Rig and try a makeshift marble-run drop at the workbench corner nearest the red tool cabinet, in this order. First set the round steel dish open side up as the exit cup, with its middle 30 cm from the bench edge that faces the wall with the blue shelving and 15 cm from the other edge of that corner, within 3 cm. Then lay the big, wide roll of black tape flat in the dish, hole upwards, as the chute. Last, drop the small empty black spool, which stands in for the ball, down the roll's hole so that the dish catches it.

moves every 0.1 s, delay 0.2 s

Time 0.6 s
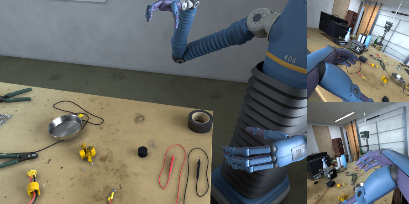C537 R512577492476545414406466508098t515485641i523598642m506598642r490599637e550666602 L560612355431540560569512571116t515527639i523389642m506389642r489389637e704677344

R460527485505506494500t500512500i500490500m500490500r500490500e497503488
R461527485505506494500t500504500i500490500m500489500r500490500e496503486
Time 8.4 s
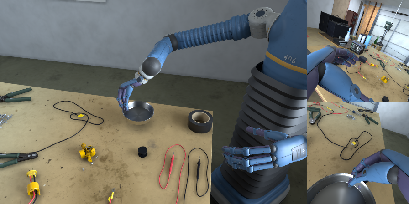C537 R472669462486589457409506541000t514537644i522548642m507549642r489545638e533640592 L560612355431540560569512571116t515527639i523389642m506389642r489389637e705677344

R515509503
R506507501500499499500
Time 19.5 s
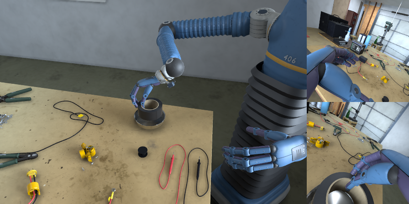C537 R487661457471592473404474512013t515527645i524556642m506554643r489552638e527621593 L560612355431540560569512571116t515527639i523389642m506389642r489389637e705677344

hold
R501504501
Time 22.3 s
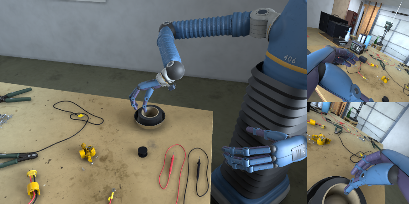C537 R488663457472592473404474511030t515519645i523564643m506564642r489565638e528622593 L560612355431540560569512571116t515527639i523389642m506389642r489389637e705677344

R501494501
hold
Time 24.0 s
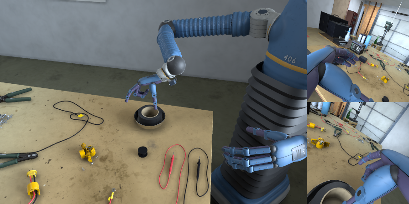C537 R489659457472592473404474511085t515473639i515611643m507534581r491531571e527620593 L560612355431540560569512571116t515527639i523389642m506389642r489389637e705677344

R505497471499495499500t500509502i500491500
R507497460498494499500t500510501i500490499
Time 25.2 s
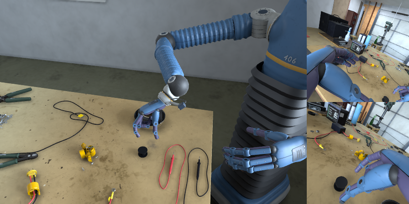C537 R496665411486592463403481489042t515499645i515578642m507534579r491532569e522626558 L560612354431540560569512571116t515527639i523389642m506389642r489389637e705677344

Rt500503500 L500498502
hold
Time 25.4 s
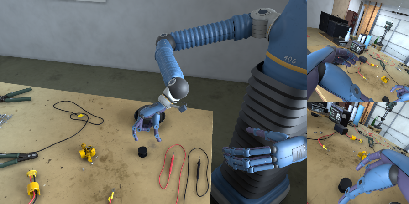C537 R496666409486591462403480488052t515493642i515586642m507534580r491532570e522627557 L560612354431540560569512571116t515527639i523389642m506389642r489389637e705677344

hold
hold
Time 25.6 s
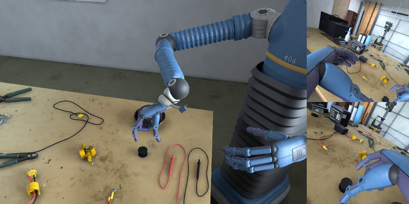C537 R496666409486591462403480488050t515496642i515587642m507534580r491532571e522627556 L560612355431540560569512571116t515527639i523389642m506389642r489389637e705677344

R500498502t500499500
R500499503
hold
R500498502
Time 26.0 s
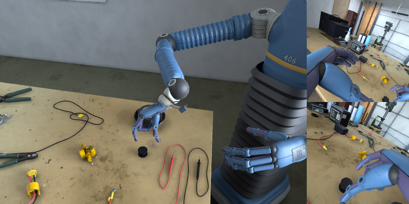C537 R496666409486591462403480488049t515496642i515587642m507534580r491532571e522627557 L560612354431540560569512571116t515527639i523389642m506389642r489389637e705677344

hold
hold
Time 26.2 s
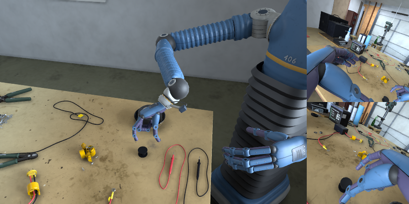C537 R496666409486591462403480488050t515496642i515587642m507534580r491532571e522627557 L560612354431540560569512571116t515527639i523389642m506389642r489389637e704677344

R496506498t500503500i500496500
R491513495500500499500t500504500i500495500
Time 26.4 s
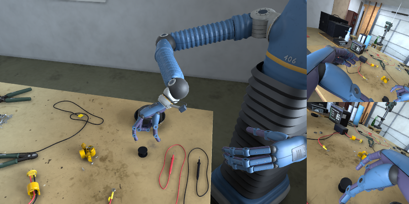C537 R496666409486591462403480488050t515496642i515587642m507534580r491532571e522627557 L560612355431540560569512571116t515527639i523389642m506389642r489389637e704677344

R490521494t500505501i500495500
R491523495t500505501i500495500
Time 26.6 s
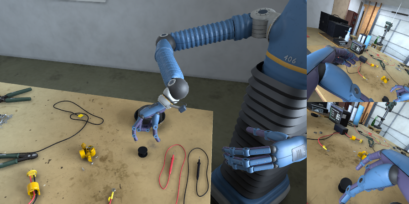C537 R495667409486591462403480488049t515496642i515586642m507534580r491532571e522627556 L560612355431540560569512571116t515527639i523389642m506389642r489389637e704677344

R495521498t500505501i500495501
R498516501i500495500
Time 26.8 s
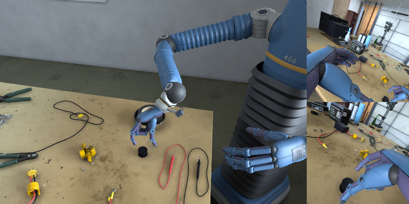C537 R493672407487592462403481488043t515500643i515582642m506535580r491532571e523629555 L560612354431540560569512571116t515527639i523389642m506389642r489389637e704677344

R500509502t499504500i500495500
R500503501t499504500i500495500
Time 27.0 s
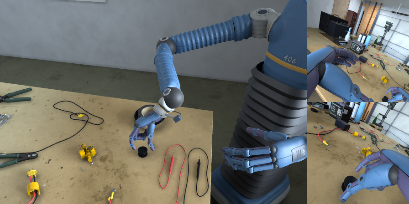C537 R492677406487592462402481488039t516503643i515579642m506535580r491532571e523631554 L560613354431540560569512571116t515527639i523389642m506389642r489389637e704677344

Rt499505500i500495500
Rt500505501i500495500
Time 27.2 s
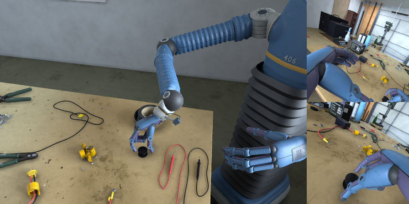C537 R491679406487592462403481488036t516505644i515575642m506535580r491532571e524633554 L560612355431540560569512571116t515527639i523389642m506389642r489389637e704677344

Rt499505501i500495500
Rt499505500i500495500
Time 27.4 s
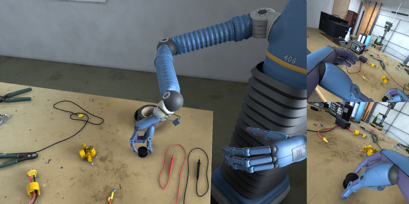C537 R491680406487592462403481488031t516507644i515572642m506535580r491532571e524633554 L560612355431540560569512571116t515527639i523389642m506389642r489389637e705677344

Rt499499500i500499500
Rt499504500i500495498m500499499r500500499
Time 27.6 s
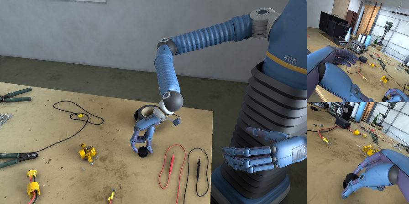C537 R491680406487592462403481488028t516510644i515569642m506536580r491532571e524633554 L560612354431540560569512571116t515527639i523389642m506389642r489389637e705677344

Rt500510501i501490497m500499496r500500496
Rt500515502i501488497m500500496
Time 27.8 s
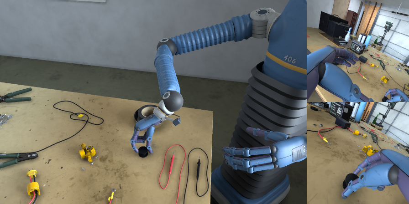C537 R491679406487592462403481488028t515509644i515568642m506536580r491532570e524633554 L560612354431540560569512571116t515527639i523389642m506389642r489389637e705677344

Rm500500496r500500496
Rt500514501i501487496m500500496r500501496
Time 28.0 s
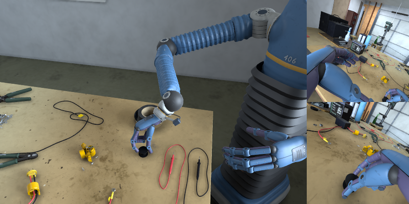C537 R491679406487592462403481488026t516510644i515567642m506536578r491532568e524633554 L560612354431540560569512571116t515527639i523389642m506389642r489389637e705677344

R500497502t499512501i501485496m501500496
R500490502m501500496r500501497
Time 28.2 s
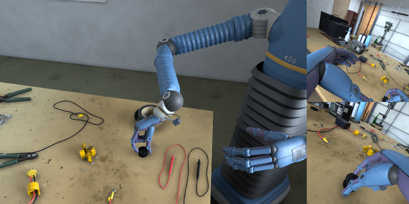C537 R491679406487592462403481488024t516513645i515568642m506536576r491532565e524633554 L560612354431540560569512571116t515527639i523389642m506389642r489389637e705677344

R500480501m500500496r500501497
R501467501
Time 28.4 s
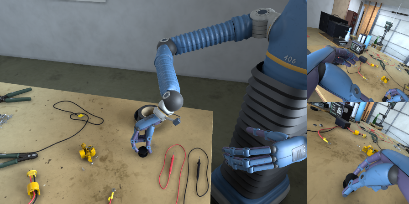C537 R491679406487592462403481488024t516513645i515567642m507536574r491533563e524633554 L560612354431540560569512571116t515527639i523389642m506389642r489389637e704677344

R501459504m500500496r500501497
R502457515500501500500
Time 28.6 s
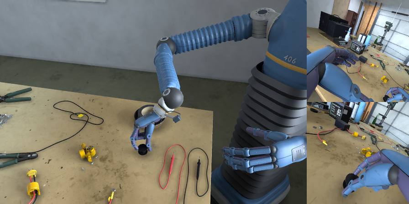C537 R491674406487591462403481488024t515513645i515567642m506536572r491533561e523631554 L560612355431540560569512571116t515527639i523389642m506389642r489389637e704677344

R504462528500502500500i501486496m501501496r500502498
R506476541500504500500
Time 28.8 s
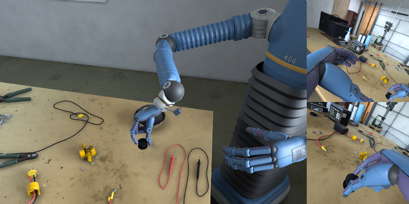C537 R491665407487591462403481488024t515513645i515567642m506536570r491534559e522627554 L560612354431540561569512571116t515527639i523389642m506389642r489389637e704677344

R507489550500505500500
R508497554500506500500i502486496m500500498
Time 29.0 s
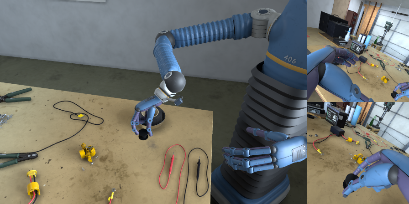C537 R492658414486591462402481490024t515513645i515567642m507537569r491535558e522623559 L560612354431540561569512571116t515527639i523389642m506389642r489389637e704677344

R508498554500506500500
R508499553500505499500
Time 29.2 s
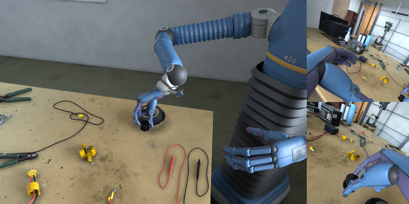C537 R494657425484591462402481494025t515513645i514567642m507537568r491536558e522622568 L560612355431540560569512571116t515527639i523389642m506389642r489389637e704677344

R508499552500505499500
R508503550500505500500
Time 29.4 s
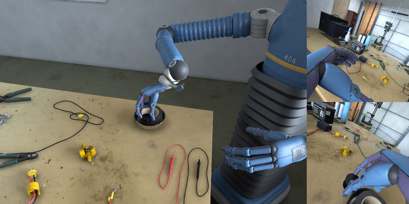C537 R496657436482591463402480498025t515513645i515567642m507538567r491536558e524622577 L560612355431540560569512571116t515527639i523389642m506389642r489389637e705677344

R507507543501505500500
R505511528
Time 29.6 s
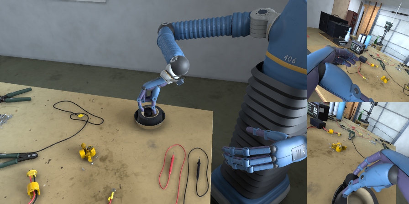C537 R497657446481591463402481502025t515513645i515567642m507538567r491536558e526621587 L560612355431540560569512571116t515527639i523389642m506389642r489389637e704677344

R502513512
R501509503 L501499500
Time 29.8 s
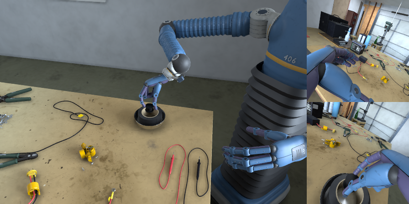C537 R499659455480591464402481505025t515513645i515567642m507538567r491536558e528621595 L560612355431540560569512571116t515527639i523389642m506389642r489389637e705677344

Rt501511500
R501498500
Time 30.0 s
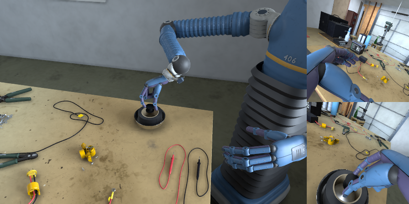C537 R499663456480591465402481505025t515513645i515567642m507538567r491536558e529622598 L560612355431540560569512571116t515527639i523389642m506389642r489389637e704677344

hold
R501498501 L501498501
